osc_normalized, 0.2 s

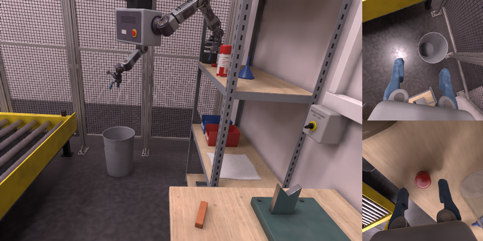R 416 -360 1284, 0 0 -100, 44 -90 0, 61. L 9 334 970, -8 37 -93, 98 20 0, 72. Base. Camera -973 -1262 1468, 71 59 -39, 67 -74 8

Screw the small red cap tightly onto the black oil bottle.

[0.009, 0.000, -0.060, 0.000, 0.000, 0.000, -0.50, 0.000, 0.000, 0.000, 0.000, 0.000, 0.000, -1.00, 0.000, 0.000, 0.000]
